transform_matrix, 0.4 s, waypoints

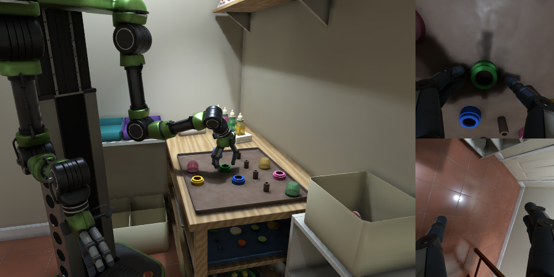R 471 -320 829, 66 -17 -73, 71 -18 68, 126, tips 0 -75 146, 12 74 147, -12 74 147. L 440 374 836, -1 0 -100, 39 92 0, 68, tips 0 43 146, 12 -42 147, -12 -42 147. Base. Camera 994 -642 1350, -51 80 -32, 84 54 0
right matrix: 0.250 0.710 0.658 0.471 0.968 -0.182 -0.172 -0.320 -0.002 0.680 -0.733 0.829; gripper: 0.126; thumb: 0.000 -0.075 0.146; index: 0.012 0.074 0.147; middle: -0.012 0.074 0.147
left matrix: -0.919 0.394 -0.007 0.440 0.394 0.919 -0.002 0.374 0.005 -0.005 -1.000 0.836; gripper: 0.068; thumb: 0.000 0.043 0.146; index: 0.012 -0.042 0.147; middle: -0.012 -0.042 0.147
base: 0.000 0.000 0.000

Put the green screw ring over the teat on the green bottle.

right matrix: 0.250 0.710 0.658 0.471 0.968 -0.181 -0.172 -0.320 -0.003 0.680 -0.733 0.829
left matrix: -0.919 0.394 -0.005 0.440 0.394 0.919 -0.002 0.374 0.004 -0.004 -1.000 0.822; gripper: 0.069; thumb: 0.000 0.043 0.145; middle: -0.012 -0.043 0.147
